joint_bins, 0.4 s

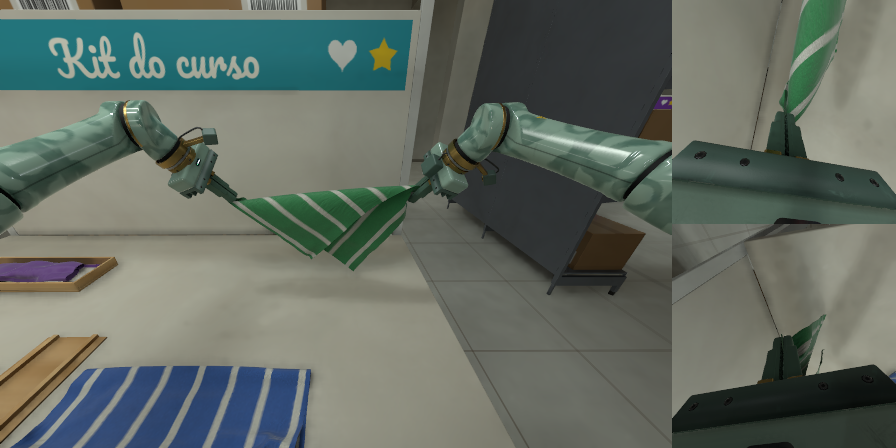R joints 128 28 -99 52 -85 75 -96, 774 -189 1038, 49 42 -76, -84 0 -54, 2. L joints 125 33 -88 47 -94 84 73, 772 257 1040, 49 -42 -77, -84 0 -54, 2. Torso joints 158. Base. Head 0 26. Camera 246 0 1220, 90 0 -44, 0 -100 0

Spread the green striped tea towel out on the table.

125 151 123 177 123 112 158 2 120 155 128 180 124 118 158 1 128 128 128 128 128 128
